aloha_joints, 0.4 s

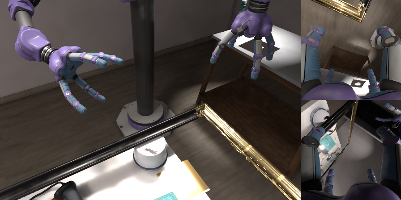R joints -6 73 90 -52 46 106, 652 -488 1062, 74 59 -33, 40 1 92, 195, tips 0 -110 179, 109 0 179, 0 109 179, -109 0 179. L joints 71 -18 35 46 -138 134, 761 35 1058, 0 0 -100, -41 -91 0, 195, tips 0 110 179, 110 0 179, 0 -110 179, -110 0 179. Camera 1223 -617 1493, -65 36 -67, 48 87 -1
[1.247, -0.316, 0.619, 0.807, -2.402, 2.330, 1.00, 0.000, 0.110, 0.179, 0.110, 0.000, 0.179, 0.000, -0.110, 0.179, -0.110, 0.000, 0.179, -0.109, 1.270, 1.571, -0.911, 0.809, 1.844, 1.00, 0.000, -0.110, 0.179, 0.109, 0.000, 0.179, 0.000, 0.109, 0.179, -0.109, 0.000, 0.179]

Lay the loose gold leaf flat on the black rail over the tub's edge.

[1.247, -0.315, 0.619, 0.808, -2.402, 2.330, 1.00, 0.000, 0.110, 0.179, 0.110, 0.000, 0.179, 0.000, -0.110, 0.179, -0.110, 0.000, 0.179, -0.044, 0.893, 1.582, -0.759, 0.476, 1.813, 1.00, 0.000, -0.110, 0.179, 0.109, 0.000, 0.179, 0.000, 0.109, 0.179, -0.109, 0.000, 0.179]
